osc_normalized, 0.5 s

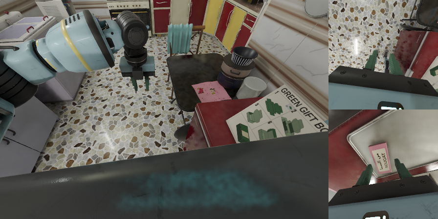R 227 -733 51, 6 13 -99, -98 19 -3, 63. L 478 26 273, 7 2 -100, -5 -100 -2, 34. Base. Head -8 52. Camera 92 -11 609, 61 -9 -79, -14 -99 0

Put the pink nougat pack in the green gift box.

[0.005, 0.008, -0.054, 0.000, 0.000, 0.000, -0.14, 0.000, 0.000, 0.000, 0.000, 0.000, 0.000, 0.38, 0.000, 0.000, 0.000, 0.000, 0.000]
